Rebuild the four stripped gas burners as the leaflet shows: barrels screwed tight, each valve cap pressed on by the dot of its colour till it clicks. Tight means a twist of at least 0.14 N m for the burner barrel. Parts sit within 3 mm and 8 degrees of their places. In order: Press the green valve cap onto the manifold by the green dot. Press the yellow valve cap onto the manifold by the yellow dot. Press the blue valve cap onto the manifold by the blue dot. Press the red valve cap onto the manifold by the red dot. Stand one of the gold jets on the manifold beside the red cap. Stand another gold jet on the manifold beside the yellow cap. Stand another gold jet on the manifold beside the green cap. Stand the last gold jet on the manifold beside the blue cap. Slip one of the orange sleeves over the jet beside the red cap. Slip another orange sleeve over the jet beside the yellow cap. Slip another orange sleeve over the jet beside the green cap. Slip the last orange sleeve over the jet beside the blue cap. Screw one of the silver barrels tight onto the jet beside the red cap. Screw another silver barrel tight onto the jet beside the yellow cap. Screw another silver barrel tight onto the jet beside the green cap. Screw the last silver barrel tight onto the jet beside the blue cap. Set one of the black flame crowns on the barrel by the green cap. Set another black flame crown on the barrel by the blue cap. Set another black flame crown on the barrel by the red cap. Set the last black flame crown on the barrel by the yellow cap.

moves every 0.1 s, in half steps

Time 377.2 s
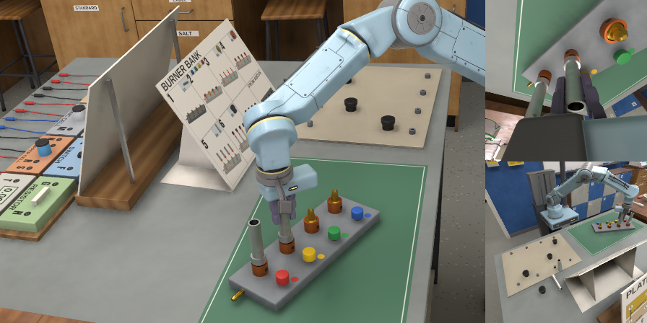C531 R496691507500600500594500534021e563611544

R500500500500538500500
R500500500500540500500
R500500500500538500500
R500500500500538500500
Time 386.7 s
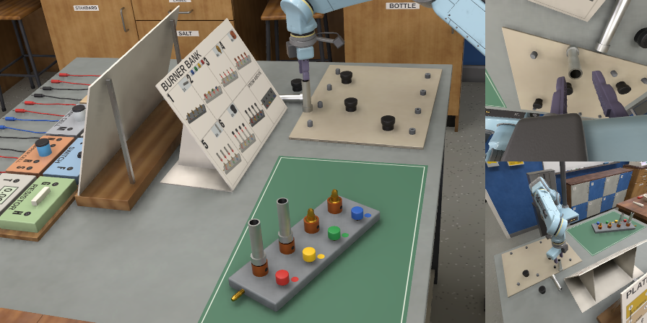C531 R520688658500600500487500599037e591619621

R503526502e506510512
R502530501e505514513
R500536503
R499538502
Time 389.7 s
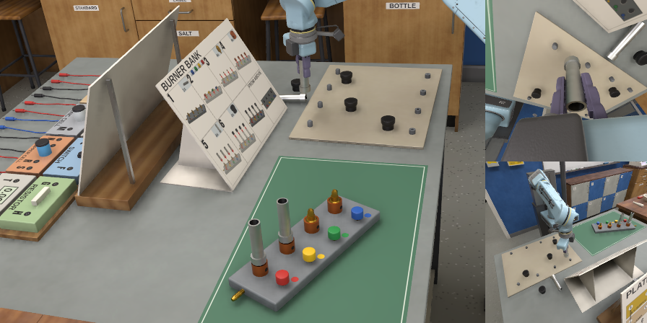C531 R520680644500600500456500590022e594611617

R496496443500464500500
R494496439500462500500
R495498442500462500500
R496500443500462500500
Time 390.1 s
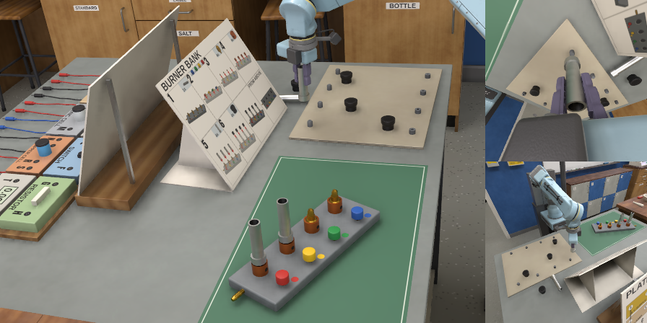C531 R519679632500600500432500574022e595607614

R496498440499464502500
R496498440500464500500
R498498442498464499500
R498500442498462499500e500494493
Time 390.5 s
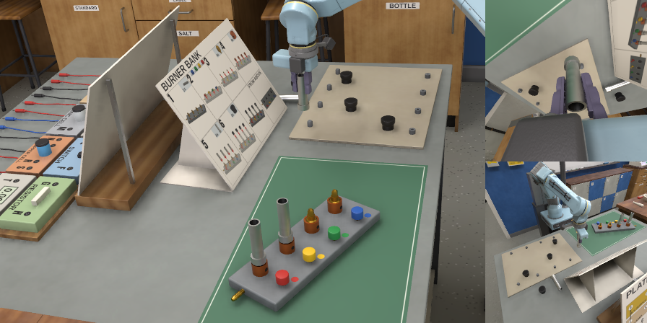C531 R518679620500600500417500555022e596604611

R498502442500462500500e500496493
R496502443500464500500
R496498440500462500500
R494496439500462500500
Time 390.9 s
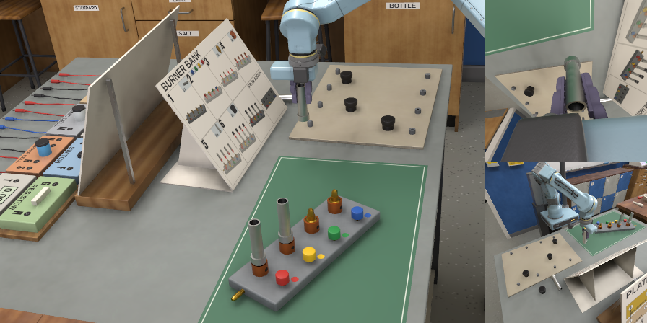C531 R517679607500600500404500529022e595603608

R496496440500464500500
R498496442499464502500
R498498442499462502500
R496498443500462500500
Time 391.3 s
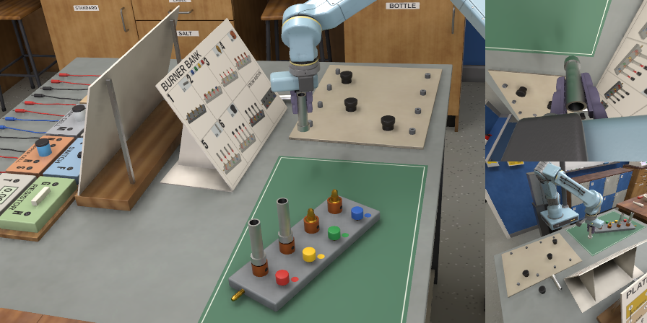C531 R517679593500600500400500497022e593601605

R494498439500464500500
R497498439500464500500e485502490
R496500440500462500500
R495500442500462500500
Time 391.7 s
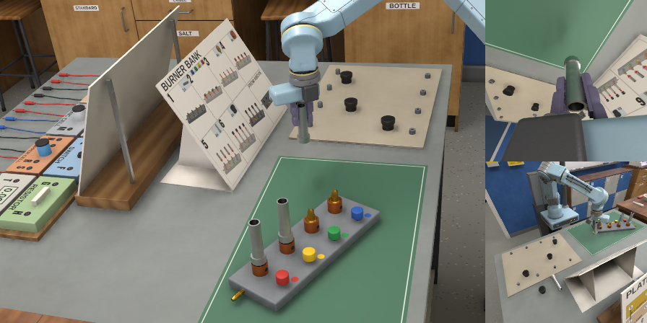C531 R516679581500600500404500472022e590601602

R496500440500464500500
R498500442500464500500
R496498443500464500500
R496498443498462499500
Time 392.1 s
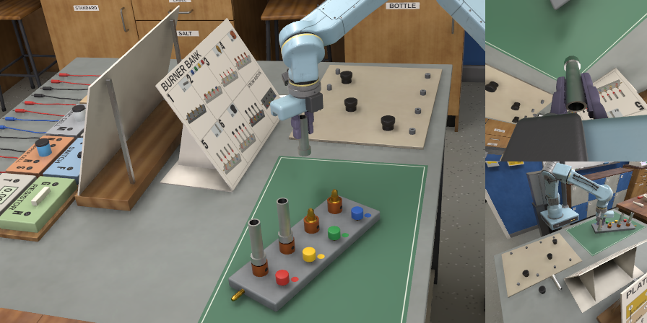C531 R515679568500600500415500447022e586601598

R496498443498462499500
R496498440500464500500
R496498440500464500500e478508482
R495498442500462500500e477512484
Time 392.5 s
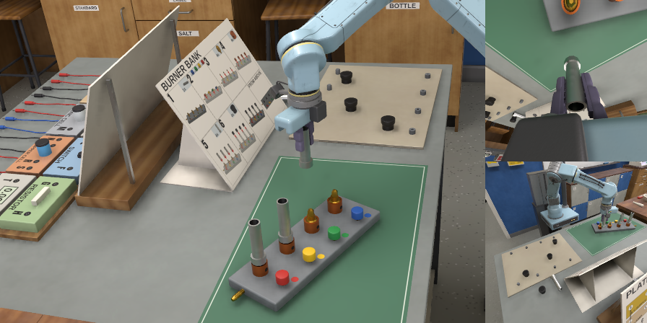C531 R514678555500600500434500425022e582602594

R494500444500462500500
R495498442500464500500
R496500440500464500500
R496502443499464502500
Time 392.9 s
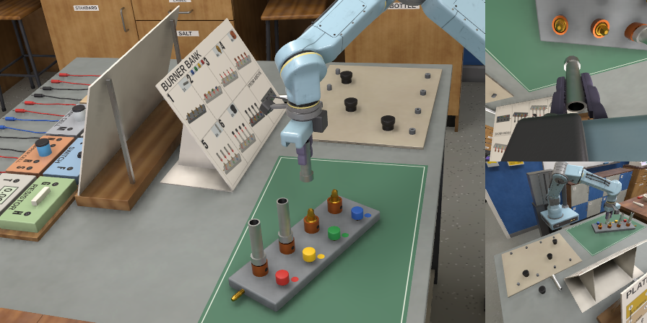C531 R513678541500600500461500408022e577604588

R496502443499462502500
R496500450500464500500
R496500458500466500500
R497502466500470500500
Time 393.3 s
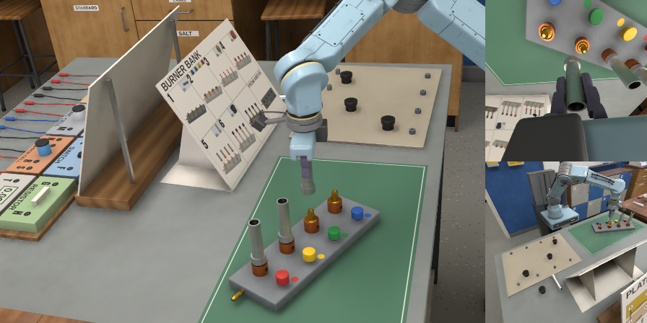C531 R512679531500600500487500401022e573606583

R498504472500474500500
R499514474500486500500e484516491
R499522474
R499524484
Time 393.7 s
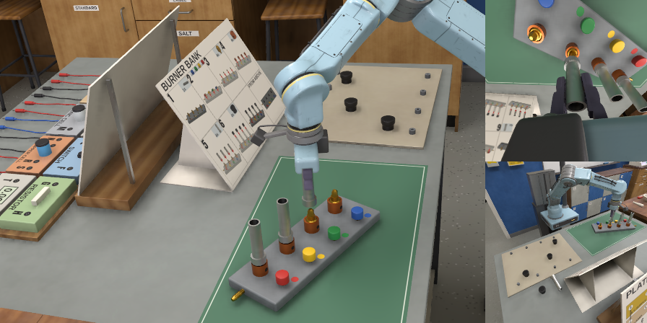C531 R512682526500600500496500400022e569609580

R501518496
R500512500
R500504500
hold
hold
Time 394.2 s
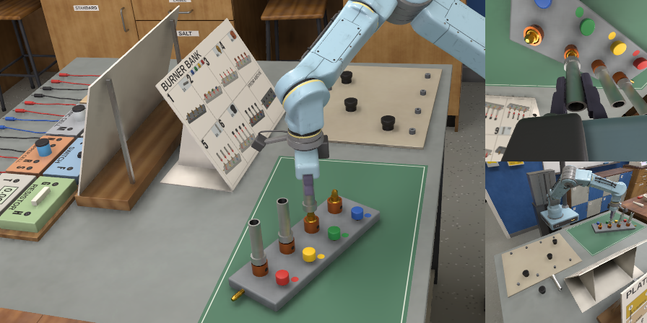C531 R512684525500600500496500400022e568610580

R501500498
R502500497
R502504497500498500500
R501508498
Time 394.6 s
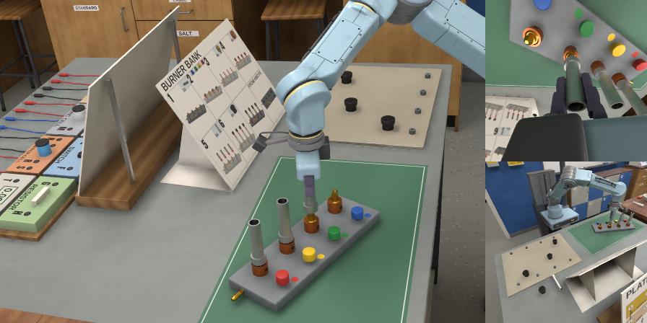C531 R512685525500600500496500400022e568610580

R501508498
R501508498
R500506500
R500506500
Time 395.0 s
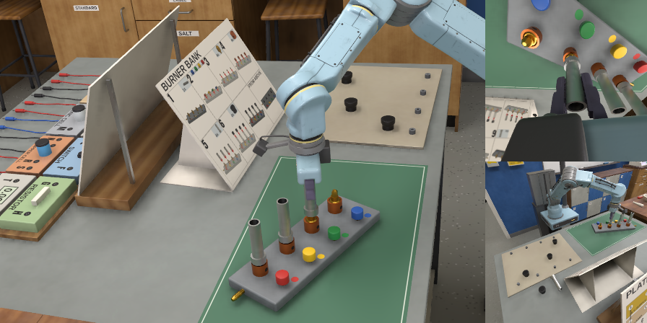C531 R512687525500600500497500400022e567611580

hold
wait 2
R499500502
hold
R500502503
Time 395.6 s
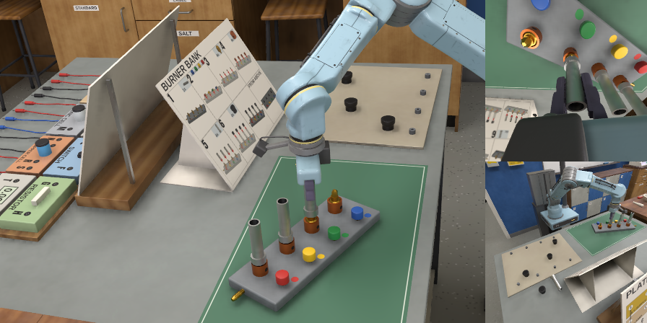C531 R512687525500600500497500400022e567611580

R500504503
R500506500
R501506498
R501504498
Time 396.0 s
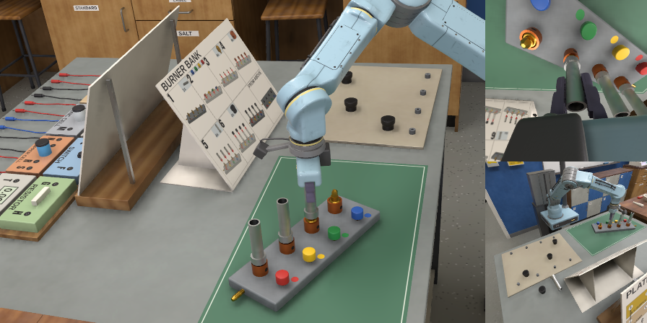C531 R512688525500600500497500400022e567612580

R500504500
R501504498
R500504500
hold
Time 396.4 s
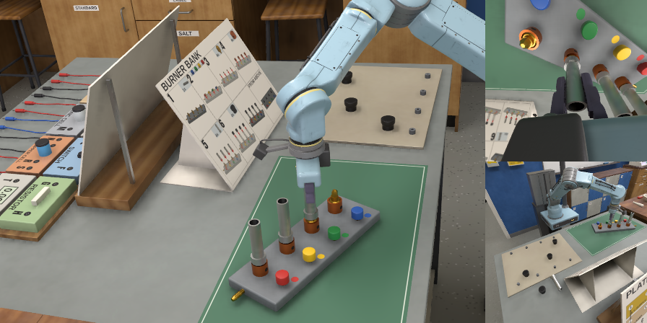C531 R512689525500600500496500400022e567612580

hold
R504504498500516500500
R504506498500532500500
R505506496500538500500
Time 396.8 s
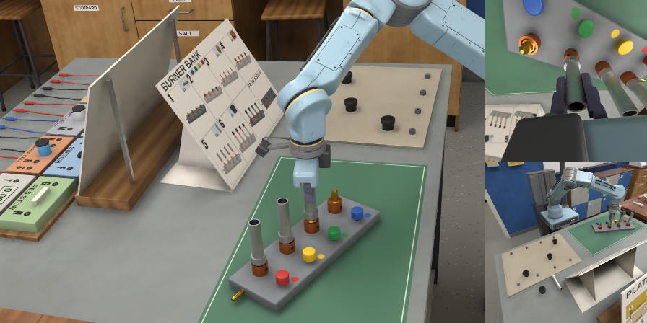C531 R513689525500600500485500401022e567612579

R505508496500538500500e499502502
R505510496500538500500
R505510496500540500500
R505510496500540500500
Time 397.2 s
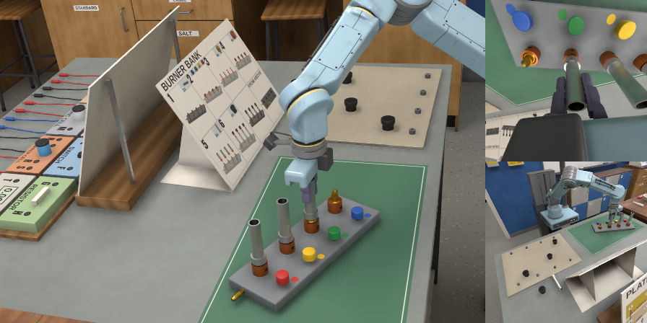C531 R513689525500600500453500412022e567611579

R505510496500538500500
R505510496500538500500
R505510496500538500500
R505512496500538500500
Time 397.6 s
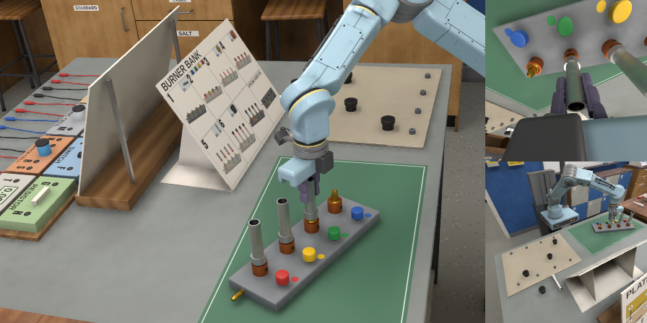C531 R514689524500600500430500428022e568609578

R503512495500538500500
R503510495500540500500e497502498
R503510495500538500500
R502510497500538500500
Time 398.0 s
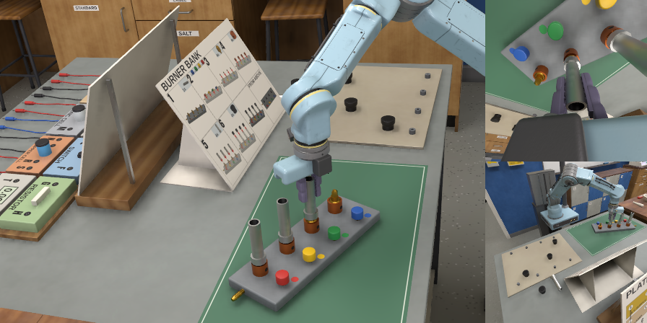C531 R514689523500600500412500452022e569608577

R502508497500540500500
R502508497500538500500
R501506496500538500500
R501506496498540499500
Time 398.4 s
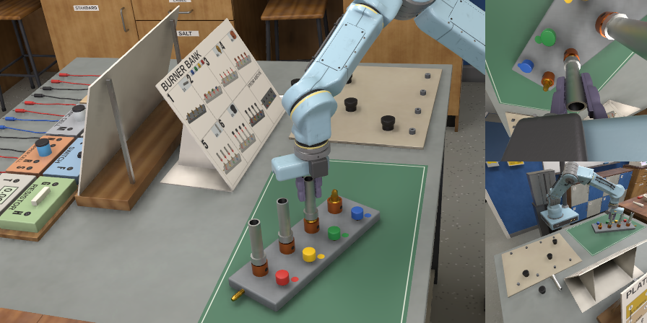C531 R515689523500600500402500479022e569607575

R501506496498540499500
R501504496500540500500
R501504496500538500500
R501502496500538500500e498500496
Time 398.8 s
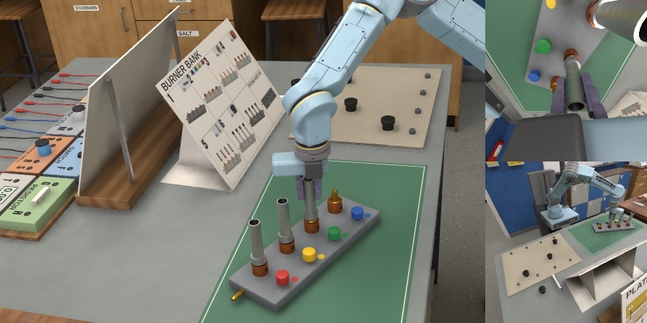C531 R515689522500600500400500505022e570605572

R500502497500538500500
R500502497500540500500
R498502496500540500500
R498500496500538500500
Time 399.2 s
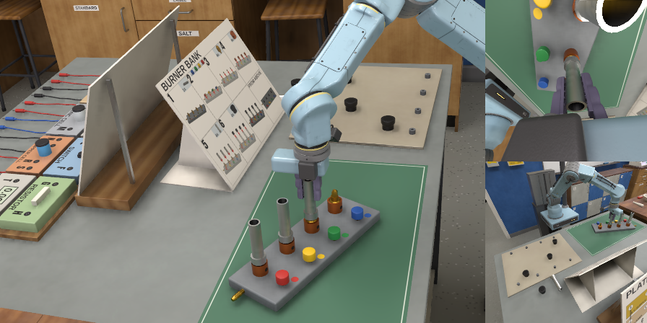C531 R514689521500600500407500537022e570605571

R500500497500538500500
R500500497500538500500
R500500497500538500500
R498500496500538500500
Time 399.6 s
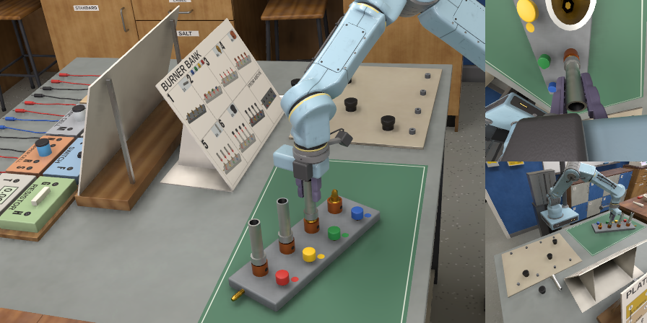C531 R514689520500600500421500562022e570603569

R498500496500538500500
R498500496500538500500e499500494
R498500496500538500500
R497500498500538500500
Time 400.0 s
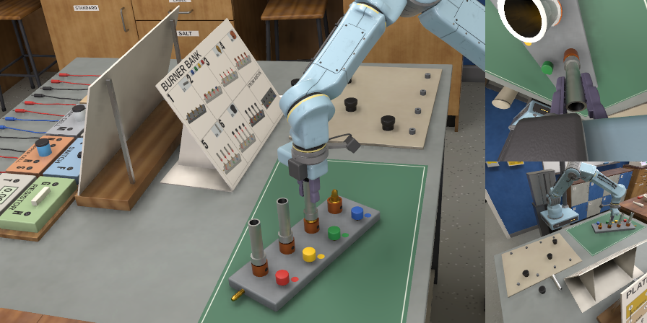C531 R513689520500600500440500580022e570603567

R498500499500538500500
R498500499500538500500
R498500499500538500500
R497502500500538500500
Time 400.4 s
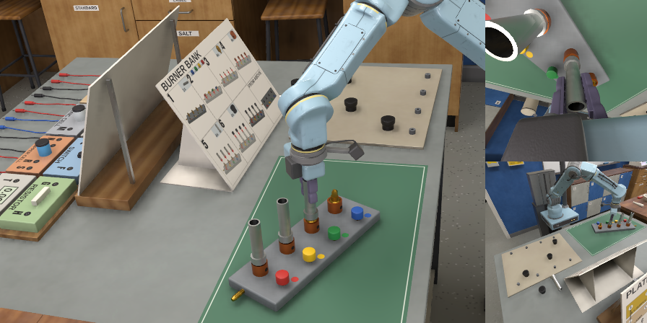C531 R513689520500600500469500595022e571602564

R497502500500538500500
R497502500500538500500
R497502500500538500500
R497502500500538500500e498502496
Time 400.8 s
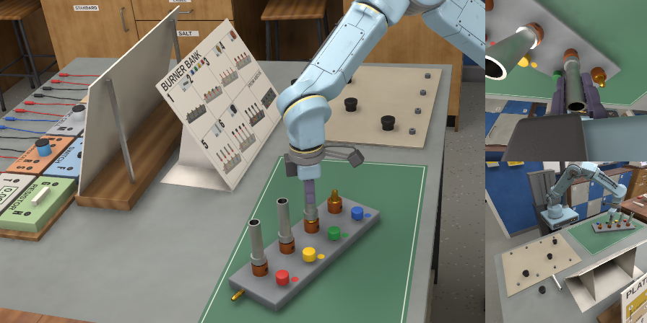C531 R512689520500600500497500600022e571601562

R497502500500540500500
R497502500500538500500
R497502500500538500500
R497502500500538500500
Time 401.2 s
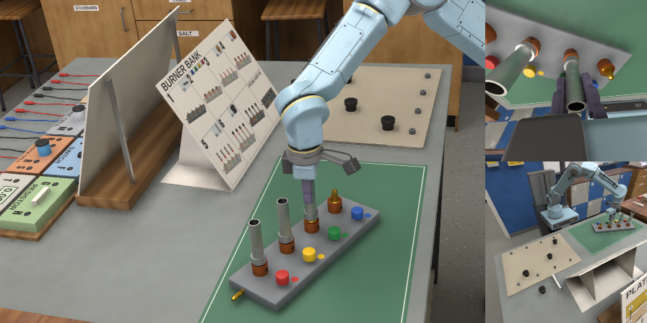C531 R511689520500600500527500596022e571601560

R499502502500538500500
R499502502500538500500
R499502502500538500500
R499502502500538500500
